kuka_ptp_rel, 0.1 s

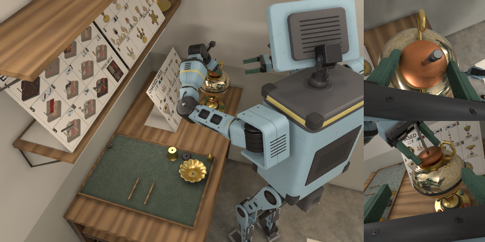R joints 33 36 -24 123 67 -50 -1, 462 -95 324, 53 81 -25, 79 -58 -20, 110. L joints 77 19 -54 74 85 -82 -38, 558 32 293, 7 -60 -80, -99 -11 0, 72. Torso joints 517. Base. Camera -439 818 1274, 58 -34 -74, -51 -86 -1

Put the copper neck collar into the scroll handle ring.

L: PTP_REL {A1 -0.12, A2 0.02, A3 -0.02, A4 0.01, A5 -0.05, A6 0.09, A7 -0.07}
L: GRIP(62.2)
